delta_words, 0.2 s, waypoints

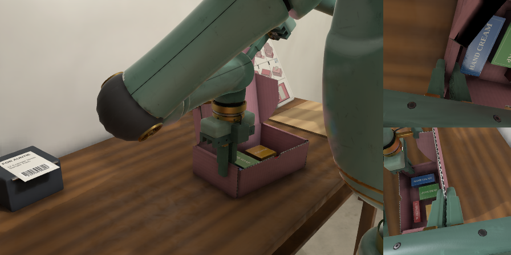R 140 209 979, -58 70 -41, -61 -4 79, 2. L 73 407 755, 0 100 0, 78 0 63, 9. Base. Camera 463, 0 38 92, 100 0 0

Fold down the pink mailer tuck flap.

R right 1 down 3 near 4 tipaway 5 cw 1 tipleft 3 close 2 L down 4 near 1 tipaway 0 close 9 B500500500
